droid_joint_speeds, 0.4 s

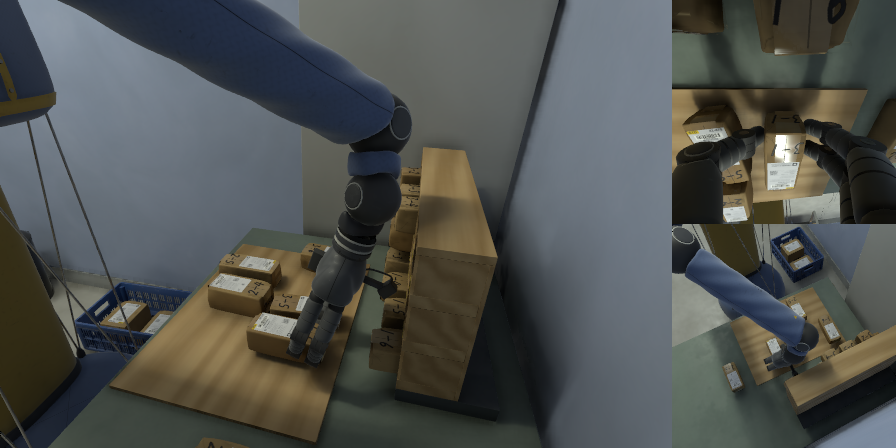R joints 88 11 -126 56 -74 26 -130, 866 -165 59, -30 -9 -95, -9 -99 12, 46, tips 0 -35 176, 15 33 178, -15 34 178. Torso joints 846. Base. Camera 972 -593 503, -15 87 -47, 98 18 2

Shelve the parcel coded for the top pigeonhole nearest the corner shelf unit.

[0.15, 0.09, 0.04, 0.23, -0.04, 0.05, 0.22, 0.80, 0.000, 0.000, 0.000, 0.000, 0.000, 0.000, 0.000, 0.000, 0.000, -0.009, 0.000, 0.000, 0.000]
